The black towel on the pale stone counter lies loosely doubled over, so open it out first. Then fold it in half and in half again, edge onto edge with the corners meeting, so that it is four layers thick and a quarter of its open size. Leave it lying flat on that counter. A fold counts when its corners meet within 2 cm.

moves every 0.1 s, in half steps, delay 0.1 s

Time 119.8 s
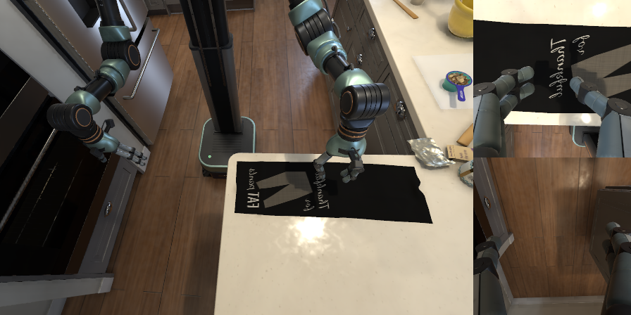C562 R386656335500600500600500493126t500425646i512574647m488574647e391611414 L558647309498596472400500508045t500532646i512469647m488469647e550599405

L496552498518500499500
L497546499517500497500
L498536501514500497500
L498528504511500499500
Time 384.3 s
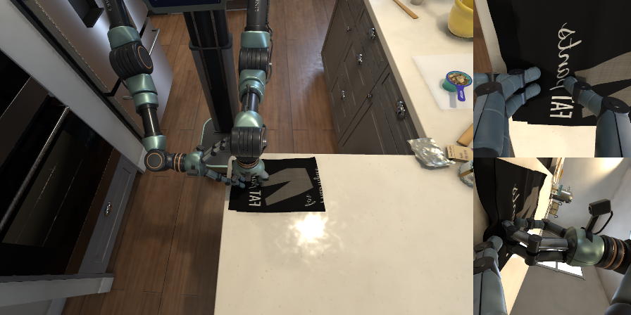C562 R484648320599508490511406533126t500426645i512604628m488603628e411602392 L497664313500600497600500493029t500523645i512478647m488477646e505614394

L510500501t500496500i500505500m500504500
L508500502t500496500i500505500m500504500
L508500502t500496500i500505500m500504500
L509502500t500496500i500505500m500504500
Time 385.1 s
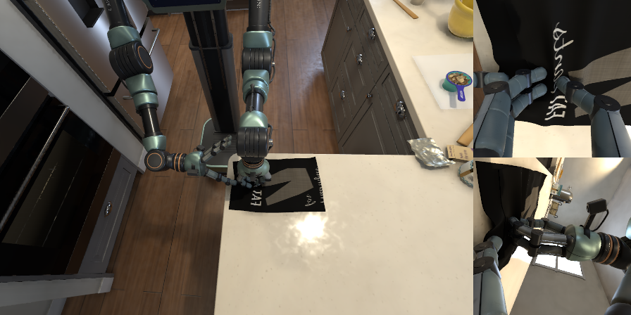C562 R485648320599508490511406533126t500426645i512604628m488603628e411602392 L500664313500600497600500494012t500514645i512485647m488486646e507614394

L508500502t500496500i500506500m500504500
L505500501t500496500m500504500
L503502501t500496500i500504500m500504500
Lt500496500i500505500m500505500
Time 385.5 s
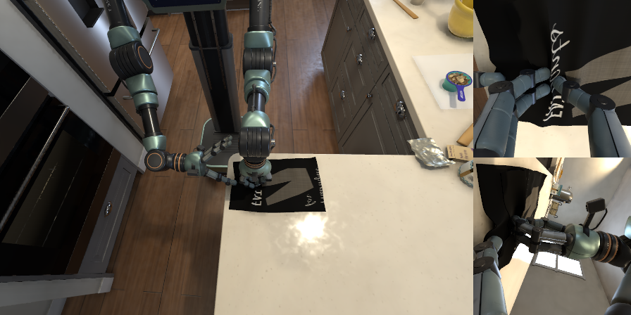C562 R485648320599508490511406533126t500426645i512604628m488603628e411602392 L502664313500600497600500494001t500509645i512490647m488491646e508614394

Lt500496500i500501500m500505500
Lt500495500m500505500
L502502503t500494500m500506500
Lt500499499m500507499
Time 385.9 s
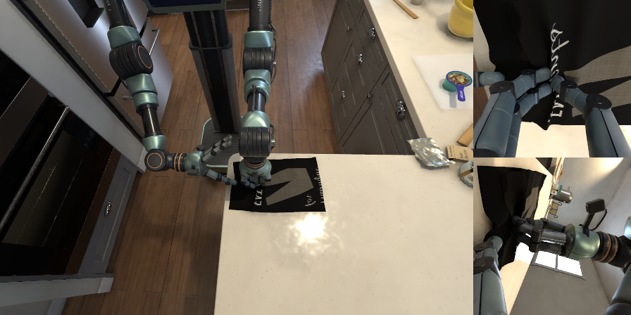C562 R485648320599508490511406533126t500426645i512604628m488603628e411602392 L502664313500600497600500494000t500507646i512490647m488493648e508614394

L501502502t500495497i500505498m500506497
Lt500490495i500509497m500509496
Lt500488495i500509497m500509496
hold
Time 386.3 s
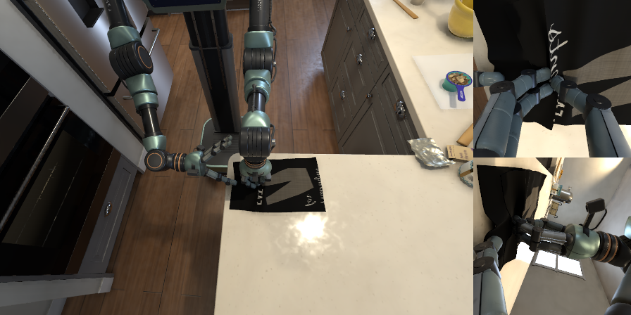C562 R485648320599508490511406533126t500426645i512604628m488603628e411602392 L502664313500600496600500493000t500507646i512491647m488494648e508614394

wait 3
L501494502t500488495i500509497m500510496
L504490502t500485493i500511496m500512494
L507484500m500513494
L510480501i500511495
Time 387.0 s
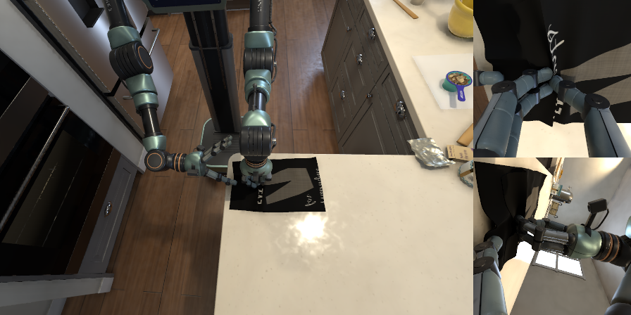C562 R485649320599508490511406533126t500426645i512604628m488603628e411602392 L502663313500600497600500494000t500505646i512492647m488494648e508614394

L512476500
L513476502
L513476502
L513478502
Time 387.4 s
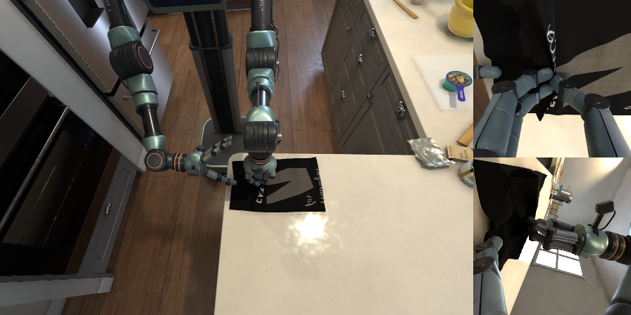C562 R485649320599508490511406533126t500426646i512604628m488603628e411602392 L505658313500600497600500493000t500505646i512493647m488494648e510614393

L514478501
L514480501
L510484501
L508488502
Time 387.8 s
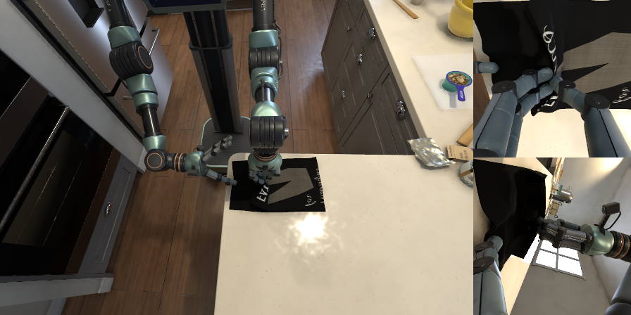C562 R485649320599508490511406533126t500426646i512604628m488603628e411602392 L509654313500600496600500493000t500505646i512493647m488494648e512613392

hold
hold
hold
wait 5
R494498506
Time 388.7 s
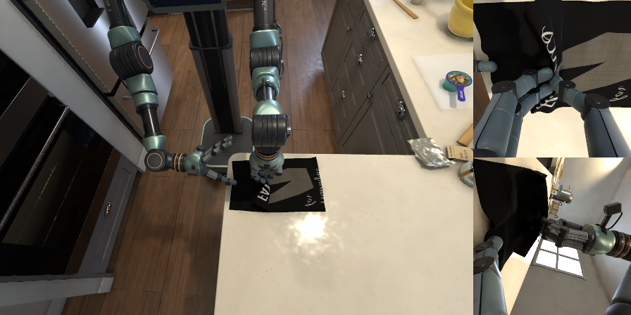C562 R485649320599508490511406533126t500426646i512604628m488603628e411602392 L509653313500600497600500493000t500505646i512493647m488494648e513613392

R491498505
R490498506
R490498506
R490498506
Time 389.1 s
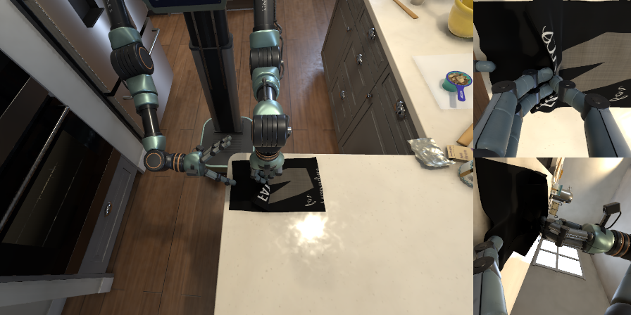C562 R484649320599508490511406533126t500426646i512604628m488603628e410604393 L509653313500600497600500493000t500505646i512493647m488494648e513613392

R491498505
R493492504
R495486503
R495480503
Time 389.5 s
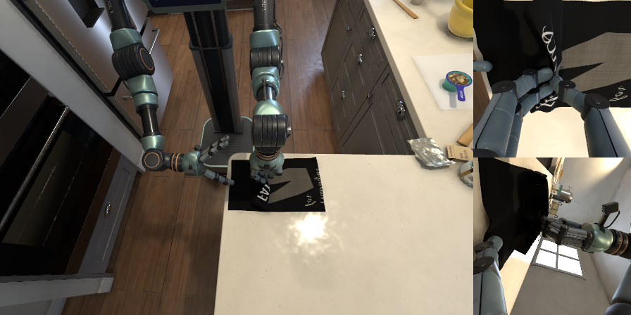C562 R482648320599508490511406533126t500425645i512604628m488603628e410606395 L509653313500600497600500493000t500505646i512493647m488494648e513613392

R493476504
R482478505
R467484507
R450492510
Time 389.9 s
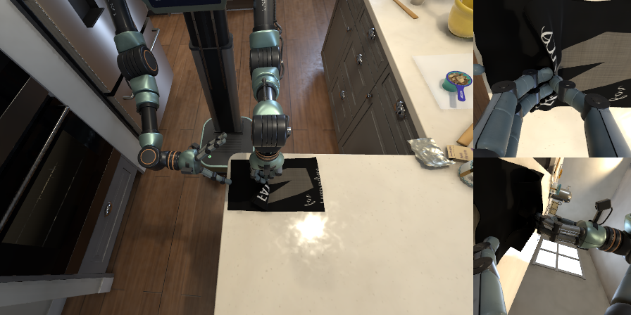C562 R480645320599509490511406533126t500422644i512604628m488603628e410610399 L509653313500600497600500493000t500505646i512493647m488494648e513613392

R437500511
R433504511
R435504512
R446504510
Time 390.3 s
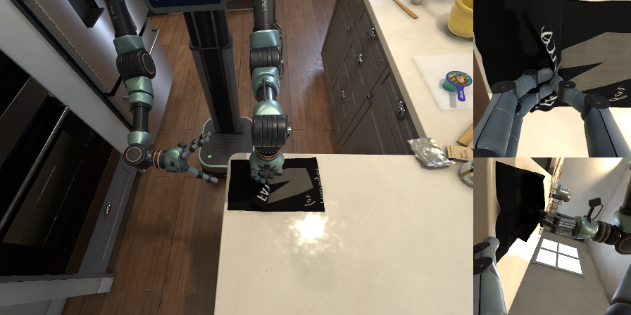C562 R470645321599509490511406532126t500422644i512604628m488603628e404615404 L509653313500600497600500493000t500505646i512493647m488494648e513613392

R465502506
R481500504
hold
hold
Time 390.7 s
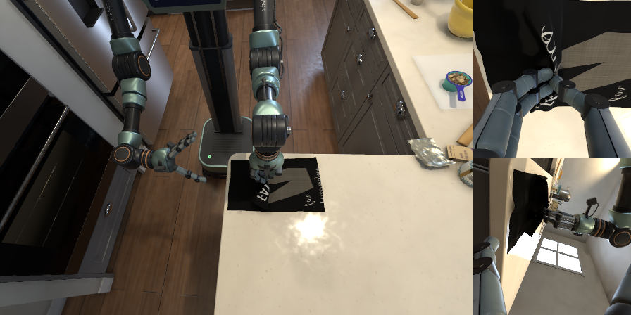C562 R459646323599508490511406533126t500422644i512604628m488603628e400617405 L509653313500600497600500493000t500505646i512493647m488494648e513613392

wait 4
R501498502
hold
R499498503
hold
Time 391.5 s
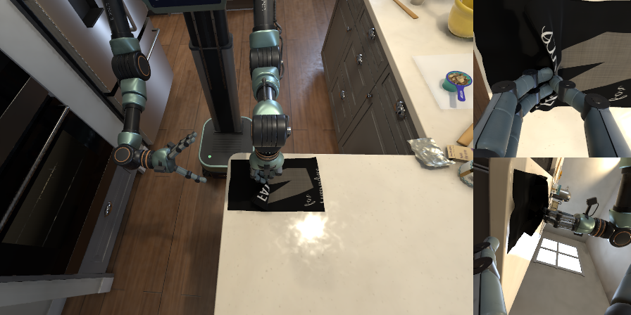C562 R460646323599508490511406533126t500422644i512604628m488603628e400616405 L509653313500600497600500493000t500505646i512493647m488494648e513613392

R498496504 L499498503
R499490503e499490494 Le499492498
R499484503e499482494 L499500503e500486500
R499478503e499474494 Le498480501
R499474503e499470494 Le499476503
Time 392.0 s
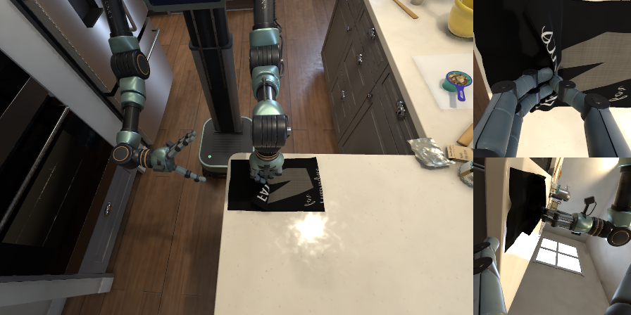C562 R459644323599508490511406533126t500422644i512604628m488603628e400615405 L509653313500600497600500493000t500505646i512493647m488494648e513612392

R499468503e499464494 Le499470503
R500464504e500460496 Le499466503
R500460504e500458496 Le499462503
R499458503e499456494 Le498462501
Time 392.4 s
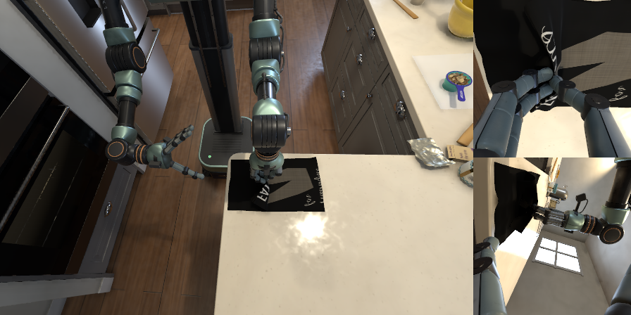C562 R459637323599508490511406533126t500422644i512604628m488603628e400608405 L509653312500600497600500493000t500505646i512493647m488494648e513606393

R499458503e499456494 Le498462501
R499458503e500456496 Le500460500
R499458503e500456496 Le499458498
R499460503e499458494 Le498460497
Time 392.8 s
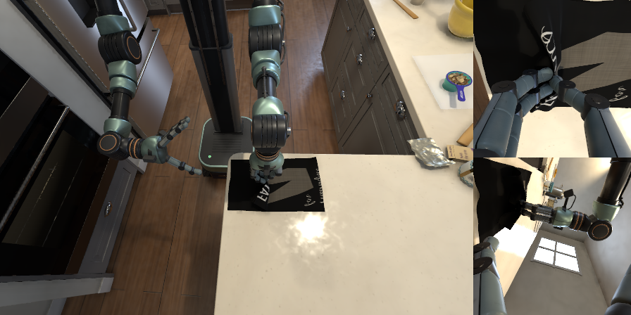C562 R459628322599508490511406533126t500422644i512604628m488603628e400600405 L509653313500600497600500493000t500505646i512493647m488494648e513598394

R499464503e499460494 L499496503e498462497
R500468504e499466494 Le500466496
R500474504e500472496 Le500472496
R499480503e499478494 L499496503
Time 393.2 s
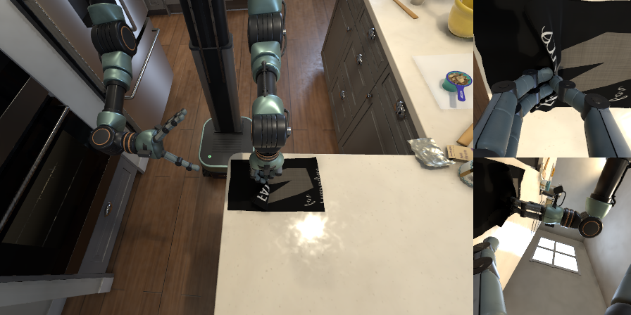C562 R460621323599508490511406533126t500422644i512604628m488603628e400592405 L509653313500600497600500493000t500505646i512493647m488494648e513590394

R499488503e499486494
Re500492496
hold
hold
L504490502
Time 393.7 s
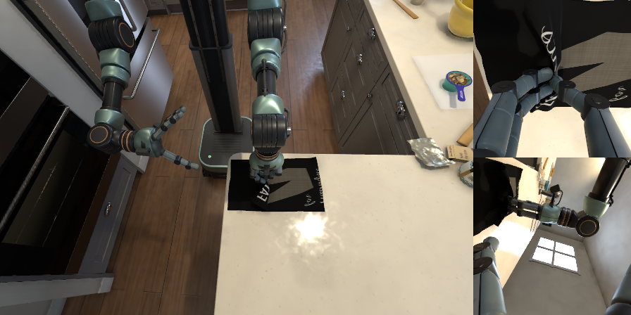C562 R460619322599508490511406533126t500422644i512604628m488603628e400589404 L509653313500600497600500493000t500505646i512493647m488494648e513588394

L509486504
L516482504
L521478504
R499496503 L523474503
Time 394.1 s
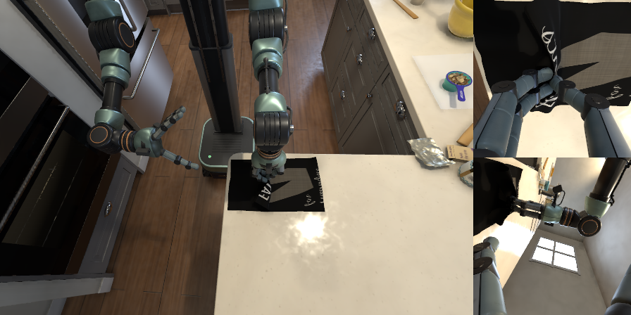C562 R460619323599508490511406533126t500422644i512604628m488603628e400589404 L511651313500600496600500493000t500505646i512493647m488494648e514588395

L522472501
L523472501
L523474501
L524474502
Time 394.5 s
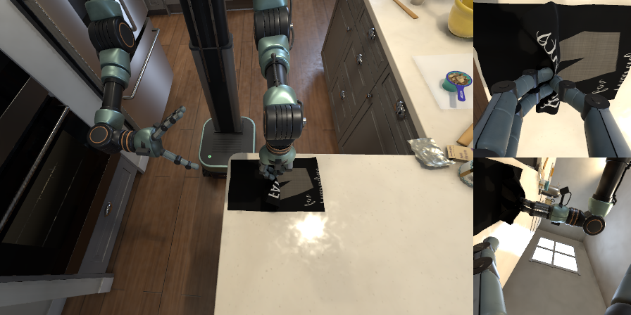C562 R460619322599508490511406533126t500422644i512604628m488603628e400589404 L516646313500600496600500493000t500505646i512493647m488494648e518588395

L524470502
L522470501
L522474501
L522474501
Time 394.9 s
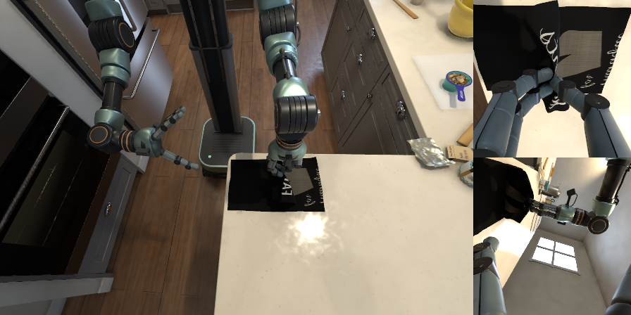C562 R460619322599508490511406533126t500422644i512604628m488603628e400589404 L522640312500600496600500493000t500505646i512493647m488494648e521587394

L518476503
L514480501
L510484501
hold
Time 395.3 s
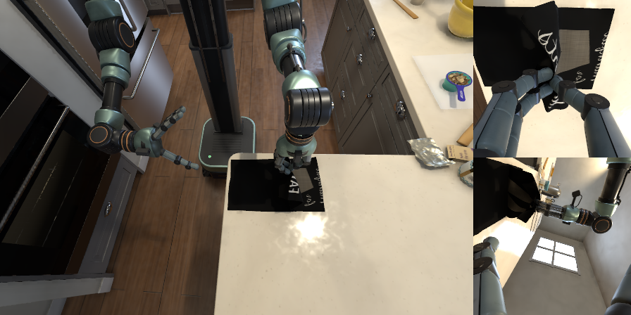C562 R460619322599508490511406533126t500422644i512604628m488603628e400589404 L526635312500600496600500493000t500505646i512493647m488494648e524586394

hold
hold
hold
hold
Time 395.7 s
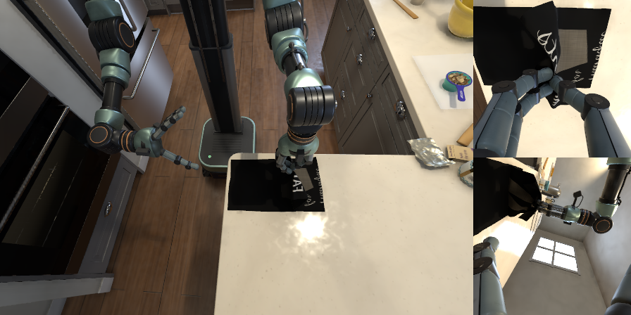C562 R460619322599508490511406533126t500422644i512604628m488603628e400589404 L527635312500600497600500493000t500505646i512493647m488494648e525586393

hold
hold
hold
L499496503
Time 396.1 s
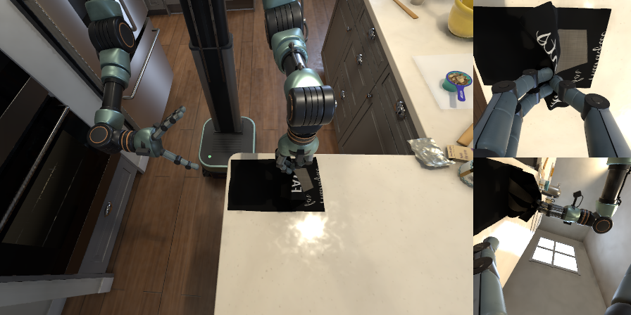C562 R460619322599508490511406533126t500422644i512604628m488603628e400589404 L527635312500600497600500493000t500505646i512493647m488494648e525586393

hold
hold
hold
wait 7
L504494502
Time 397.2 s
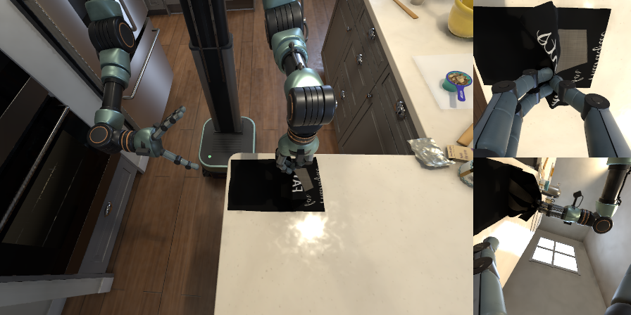C562 R460619322599508490511406533126t500422644i512604628m488603628e400589404 L527635312500600497600500493000t500505646i512493647m488494648e525586393

L508488502
L515482503
L518478503
L518476503
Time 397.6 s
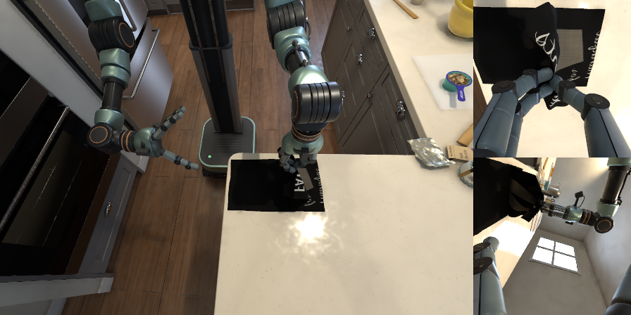C562 R460619322599508490511406533126t500422644i512604628m488603628e400589404 L529632312500600497600500494000t500505646i512493647m488494648e526585393

L516474500
L516470500
L513468502
L511470503
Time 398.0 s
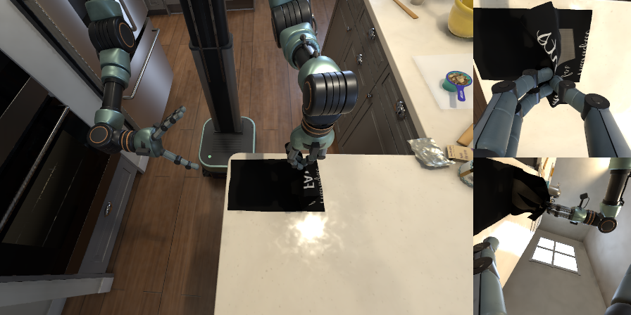C562 R460619322599508490511406533126t500422644i512604628m488603628e400589404 L533627312500600496600500493000t500505646i512493647m488494648e529584392

L510470501
L508468502
L506466503
L505468504
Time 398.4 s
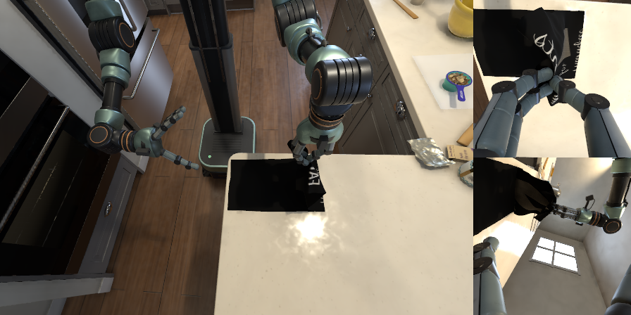C562 R460619322599508490511406533126t500422644i512604628m488603628e400589404 L535620312500600496600500493000t500505646i512493647m488494648e531582391

L502472503
L500476504
L499482503
L499488503
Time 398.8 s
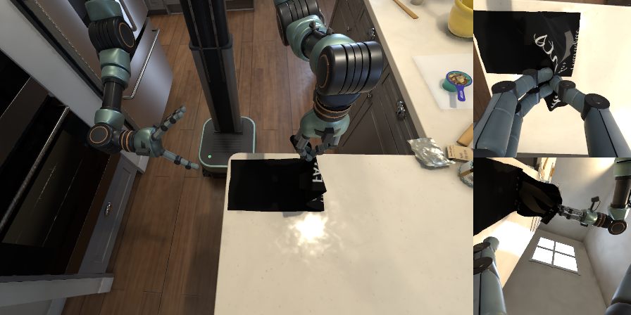C562 R460619322599508490511406533126t500422644i512604628m488603628e400589404 L536615312500600496600500493000t500505646i512493647m488494648e533581390

L499494503498500501500
hold
hold
hold
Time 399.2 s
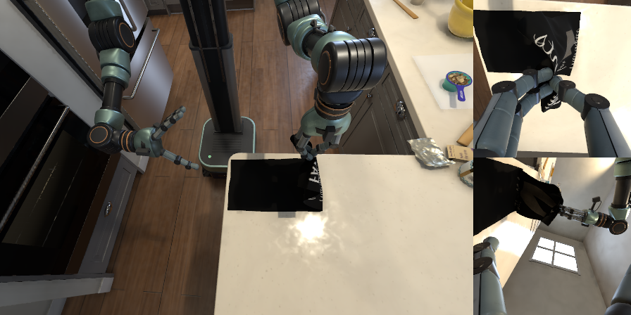C562 R460619322599508490511406533126t500422644i512604628m488603628e400589404 L536614312499600496600500493000t500505646i512493647m488494648e533580390

hold
hold
hold
hold
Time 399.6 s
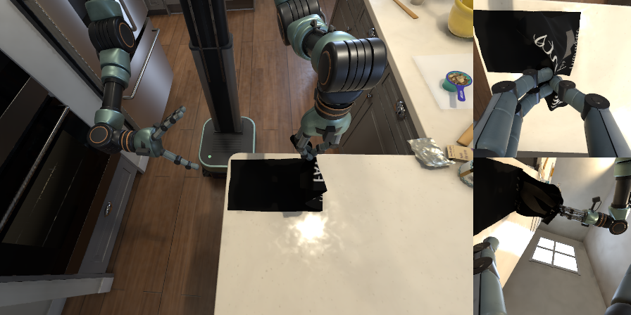C562 R460619322599508490511406533126t500422644i512604628m488603628e400589404 L536614312499600496600500493000t500505646i512493647m488494648e533580390

hold
hold
hold
hold
hold
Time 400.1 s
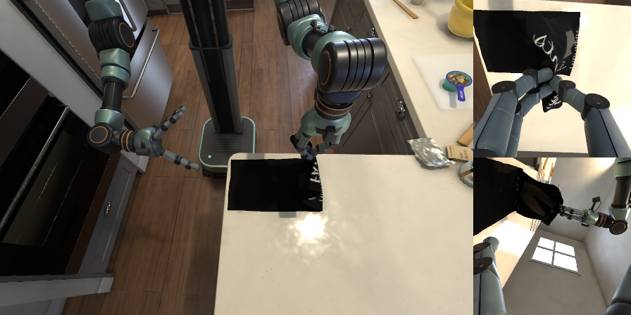C562 R460619322599508490511406533126t500422644i512604628m488603628e400589404 L536614312499600496600500493000t500505646i512493647m488494648e533580390

hold
hold
hold
hold
hold
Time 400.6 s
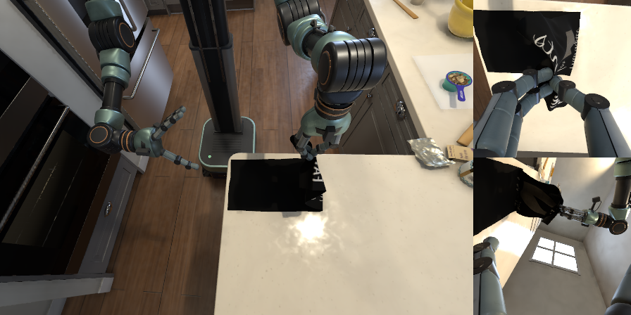C562 R460619322599508490511406533126t500422644i512604628m488603628e400589404 L536614312499600496600500493000t500505646i512493647m488494648e533580390

hold
hold
hold
hold
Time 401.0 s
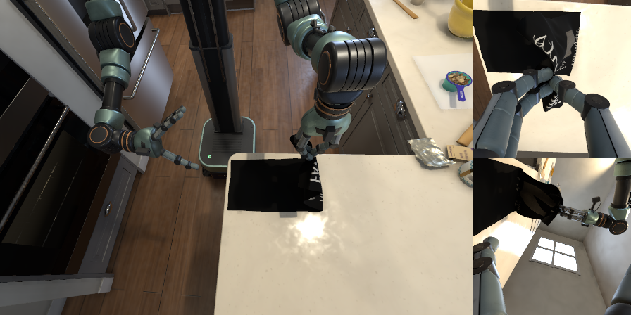C562 R460619322599508490511406533126t500422644i512604628m488603628e400589404 L536614312499600496600500493000t500505646i512493647m488494648e533580390

L495496503
L490496503
L484496504
L480496505
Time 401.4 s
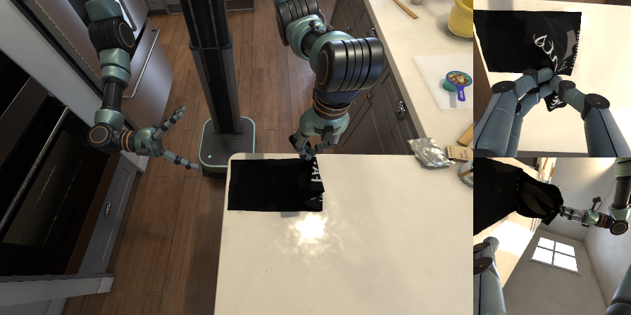C562 R460619322599508490511406533126t500422644i512604628m488603628e400589404 L535614312499600496600500493000t500505646i512493647m488494648e532581390

L478496506
L478498506
L480500505
L480500505
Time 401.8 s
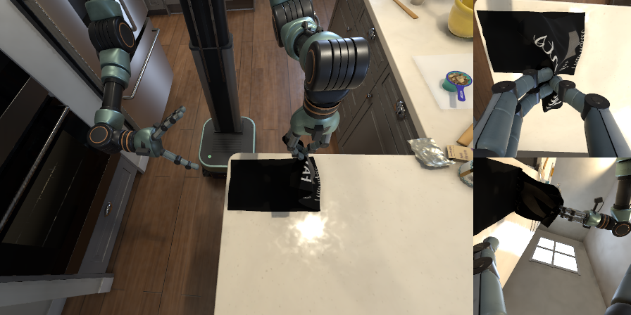C562 R460619322599508490511406533126t500422644i512604628m488603628e400589404 L531614312499600496600500493000t500505646i512493647m488494648e530582390

L478502506
L480504505
L486504503
L489502504
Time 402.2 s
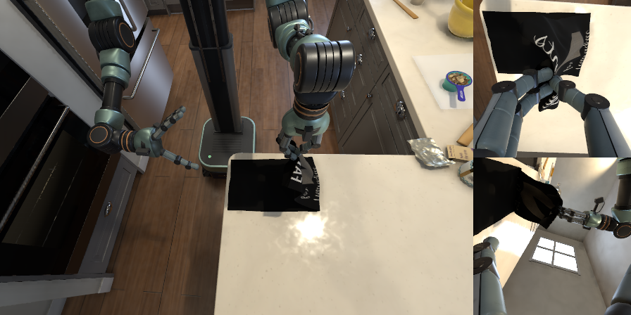C562 R460619322599508490511406533126t500422644i512604628m488603628e400589404 L527615313500600496600500493000t500505646i512493647m488494648e527583390

hold
L498498504
hold
hold
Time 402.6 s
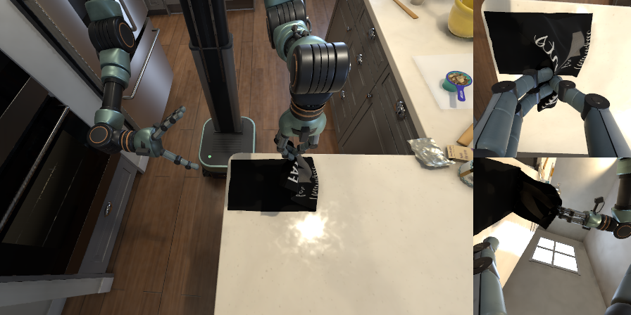C562 R460619322599508490511406533126t500422644i512604628m488603628e400589404 L526616313499600496600500493000t500505646i512493647m488494648e526583391

hold
hold
hold
hold
L497502502
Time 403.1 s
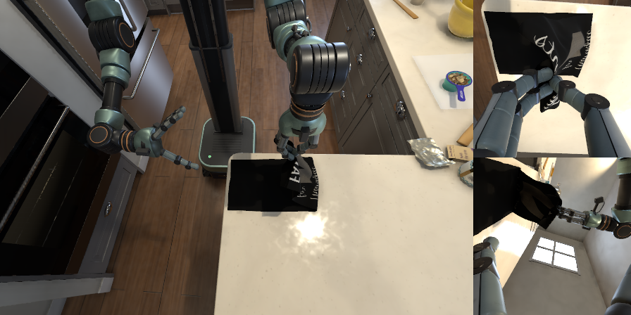C562 R460619322599508490511406533126t500422644i512604628m488603628e400589404 L525616313499600496600500493000t500505646i512493647m488494648e526583391

L492508502
L488514502
L485516502
L483518503
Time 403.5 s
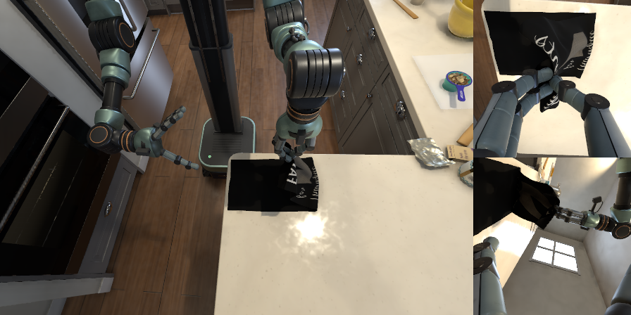C562 R460619322599508490511406533126t500422644i512604628m488603628e400589404 L524618313499600496600500493000t500505646i512493647m488494648e525584391

L481520504
L481522504
L483522503
L483522503
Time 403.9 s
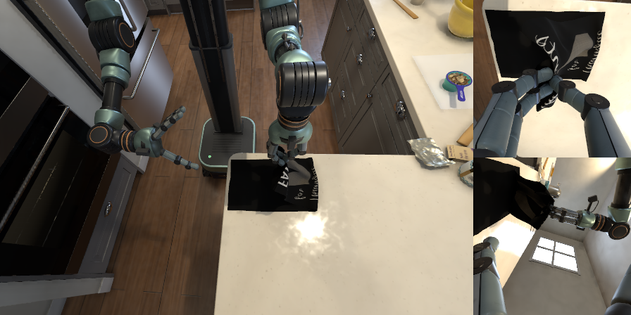C562 R460619322599508490511406533126t500422644i512604628m488603628e400589404 L520623313499600496600500493000t500505646i512493647m488494648e522585392

L483522503
L483520503
L481520504
L483522503
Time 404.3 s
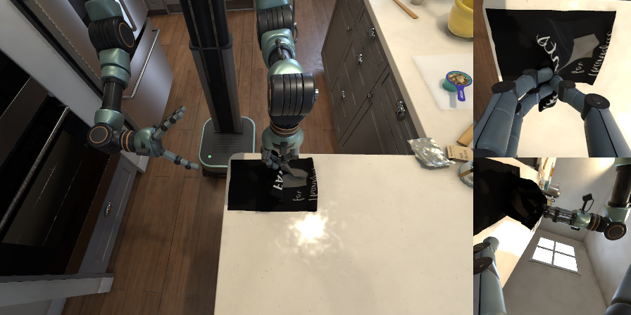C562 R460619322599508490511406533126t500422644i512604628m488603628e400589404 L517628313499600496600500493000t500505646i512493647m488494648e519587393

L483524503
L483522503
L481522504
L483520503
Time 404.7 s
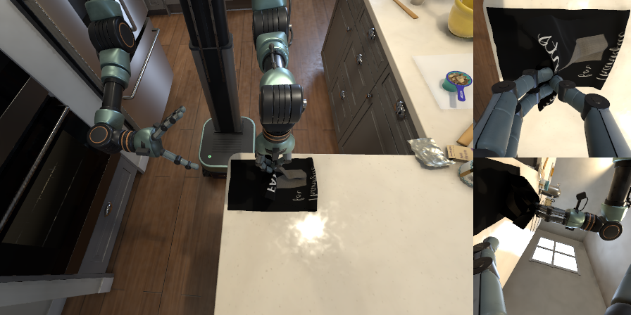C562 R460619322599508490511406533126t500422644i512604628m488603628e400589404 L513634313499600496600500493000t500505646i512493647m488494648e516588394

L486516503500502500500
L490514503
L492510502
hold
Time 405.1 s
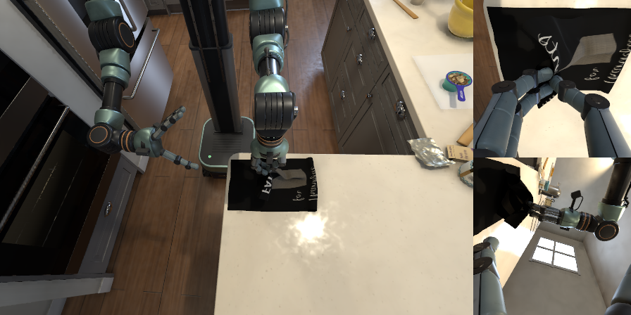C562 R459619322599508490511406533126t500422644i512604628m488603628e400589404 L510638313499600496600500493000t500505646i512493647m488494648e514588395

hold
hold
hold
hold
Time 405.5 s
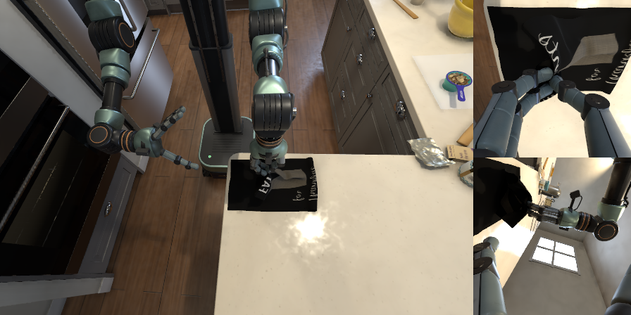C562 R460619322599508490511406533126t500422644i512604628m488603628e400589404 L510639313499600496600500493000t500505646i512493647m488494648e514588395

L499498503
hold
hold
hold
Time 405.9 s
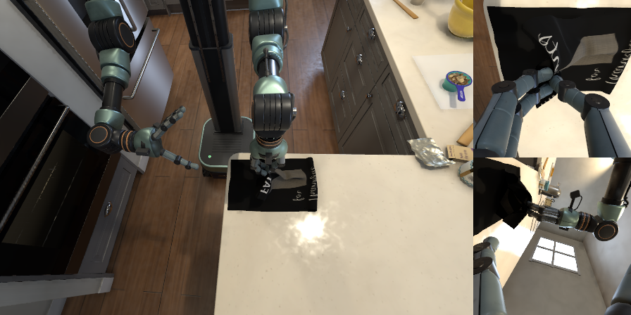C562 R460619322599508490511406533126t500422644i512604628m488603628e400589404 L510639313499600496600500493000t500505646i512493647m488494648e514588395

hold
hold
hold
hold
